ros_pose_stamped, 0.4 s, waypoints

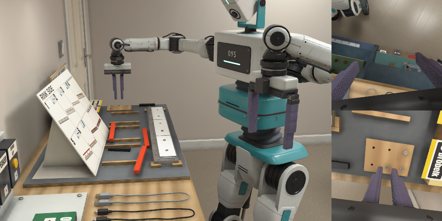R 378 -616 70, 0 0 -100, 93 -36 0, 19. L 310 400 180, 0 0 -100, 0 100 0, 128. Base. Camera 972 1128 531, -42 -86 -28, -90 44 -1
right_pose: {position: {x: 0.3782, y: -0.6162, z: 0.0700}, orientation: {x: 0.826, y: 0.564, z: 0.000, w: 0.000}}
right_gripper: {position: 0.0192}
left_pose: {position: {x: 0.3096, y: 0.3995, z: 0.1804}, orientation: {x: 0.000, y: 1.000, z: 0.000, w: 0.000}}
left_gripper: {position: 0.1280}
base: {forward: 0.0000, left: 0.0000, turn_left: 0.000}

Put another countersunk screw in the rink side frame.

right_pose: {position: {x: 0.3787, y: -0.6158, z: 0.0341}, orientation: {x: 0.826, y: 0.564, z: -0.001, w: 0.003}}
left_pose: {position: {x: 0.3096, y: 0.3996, z: 0.1804}, orientation: {x: 0.000, y: 1.000, z: 0.000, w: 0.000}}
base: {forward: 0.0000, left: 0.0001, turn_left: 0.000}
